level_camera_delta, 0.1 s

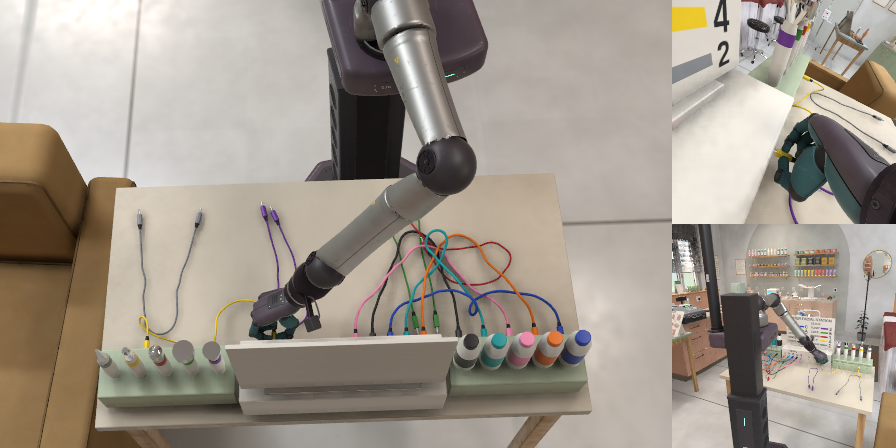R -153 1750 600, 1 96 -27, -100 0 -4, 0, tips 17 35 106, 19 55 108, 6 45 63, -10 43 56, -22 42 51. Base. Camera 2581, -1 90 44, 100 1 0

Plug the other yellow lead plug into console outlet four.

R500500496500500500500t503520488i505480485m500500500r500499500l501500500 B500500500
